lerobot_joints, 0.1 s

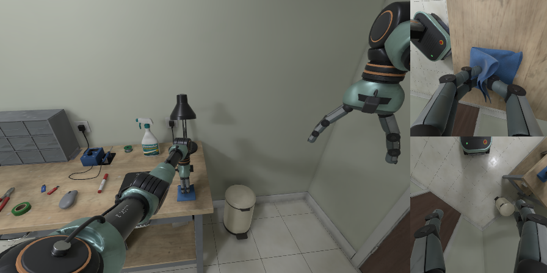R joints 114 -23 2 10 -114 -65, 604 12 1279, 0 0 -100, 0 100 0, 126, tips 0 -75 146, 12 74 147, -12 74 147. L joints 51 31 33 24 -101 -160, 547 514 846, -16 -16 -97, 69 69 -23, 0, tips 0 11 144, 12 -2 146, -12 -2 145. Torso joints 714. Camera 126 59 1501, 68 54 -50, 62 -78 0
{"right_j1.pos": 114.3, "right_j2.pos": -22.9, "right_j3.pos": 2.3, "right_j4.pos": 10.1, "right_j5.pos": -114.5, "right_j6.pos": -64.7, "right_grip.pos": 100, "right_thumb_x.pos": 0.0, "right_thumb_y.pos": -74.9, "right_thumb_z.pos": 145.6, "right_index_x.pos": 11.5, "right_index_y.pos": 73.6, "right_index_z.pos": 146.7, "right_middle_x.pos": -11.5, "right_middle_y.pos": 73.6, "right_middle_z.pos": 146.7, "left_j1.pos": 50.8, "left_j2.pos": 31.3, "left_j3.pos": 33.3, "left_j4.pos": 23.7, "left_j5.pos": -100.6, "left_j6.pos": -160.5, "left_grip.pos": 0, "left_thumb_x.pos": 0.0, "left_thumb_y.pos": 11.4, "left_thumb_z.pos": 144.4, "left_index_x.pos": 11.5, "left_index_y.pos": -2.2, "left_index_z.pos": 145.6, "left_middle_x.pos": -11.5, "left_middle_y.pos": -1.6, "left_middle_z.pos": 145.3, "t1.pos": 713.6}

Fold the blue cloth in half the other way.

{"right_j1.pos": 114.3, "right_j2.pos": -22.9, "right_j3.pos": 2.2, "right_j4.pos": 10.1, "right_j5.pos": -114.5, "right_j6.pos": -64.8, "right_grip.pos": 100, "right_thumb_x.pos": 0.0, "right_thumb_y.pos": -74.9, "right_thumb_z.pos": 145.6, "right_index_x.pos": 11.5, "right_index_y.pos": 73.6, "right_index_z.pos": 146.8, "right_middle_x.pos": -11.5, "right_middle_y.pos": 73.6, "right_middle_z.pos": 146.8, "left_j1.pos": 50.6, "left_j2.pos": 31.3, "left_j3.pos": 33.6, "left_j4.pos": 23.8, "left_j5.pos": -100.6, "left_j6.pos": -160.3, "left_grip.pos": 0, "left_thumb_x.pos": 0.0, "left_thumb_y.pos": 6.4, "left_thumb_z.pos": 142.4, "left_index_x.pos": 11.5, "left_index_y.pos": 1.7, "left_index_z.pos": 143.7, "left_middle_x.pos": -11.5, "left_middle_y.pos": 1.8, "left_middle_z.pos": 143.9, "t1.pos": 713.6}
